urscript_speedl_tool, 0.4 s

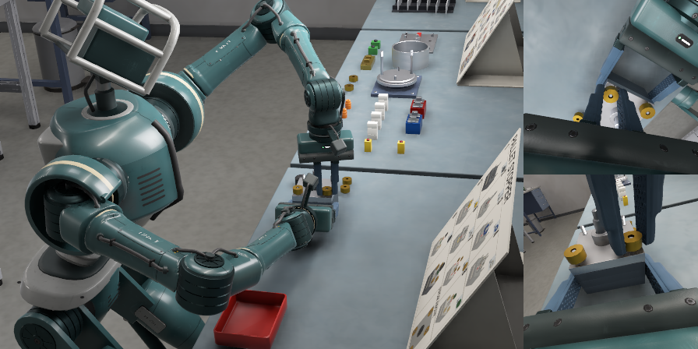R 46 917 1610, 22 29 93, 97 0 -23, 84. L 76 870 1602, 0 100 0, -100 0 -3, 20. Base. Camera 943, -3 46 89, 100 7 0

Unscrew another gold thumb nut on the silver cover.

speedl(in_tool([0.000, 0.000, 0.000, 0.00, 0.00, 0.00]), a=5) # right
rq_move(84) # right
speedl(in_tool([0.000, 0.000, 0.000, 0.00, 0.00, 0.00]), a=5) # left
rq_move(173) # left
set_base([0.000, 0.000, 0.000])
